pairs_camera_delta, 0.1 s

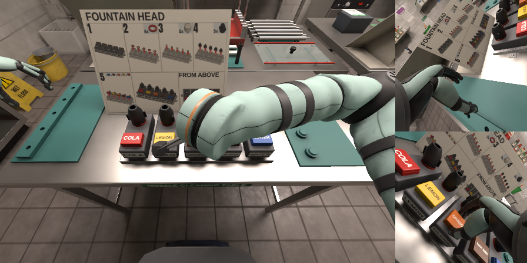R -4 16 393, 0 59 81, -10 -81 58, 35, tips 14 16 104, 17 64 105, 3 63 105. L -416 -95 378, 0 59 81, -57 66 -48, 63, tips 13 -1 105, 18 -77 106, 4 -77 105. Base. Head 0 37. Camera 405, 0 -59 -81

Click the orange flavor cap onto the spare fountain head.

R: position x=+1 y=-12 z=-16 grip=+7 thumb thumb_x=+0 thumb_y=-6 thumb_z=+0 index index_x=-1 index_y=+5 index_z=+0 middle middle_x=+0 middle_y=+5 middle_z=+0 | L: position x=+0 y=+0 z=+0 grip=-1 thumb thumb_x=+0 thumb_y=+1 thumb_z=+0 index index_x=+0 index_y=+0 index_z=+0 middle middle_x=+0 middle_y=+0 middle_z=+0 | base forward=+0 left=+0 turn_left=+0.0
